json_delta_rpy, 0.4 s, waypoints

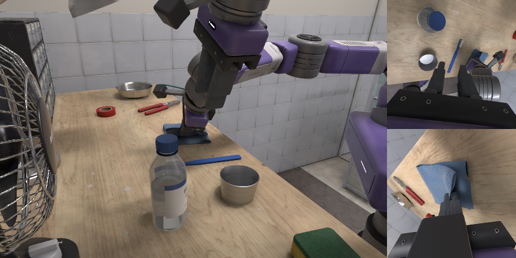R 581 124 913, 42 -44 -79, -33 74 -59, 3. L 452 339 1085, 30 -29 -91, 64 -64 42, 28. Camera 342 706 1192, 32 -86 -40, -94 -35 1

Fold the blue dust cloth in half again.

{"right": {"position": {"x": 0.0, "y": -0.1, "z": 0.4}, "rotation": {"roll": -0.1, "pitch": 0.0, "yaw": 0.0}, "grip": 0.27}}
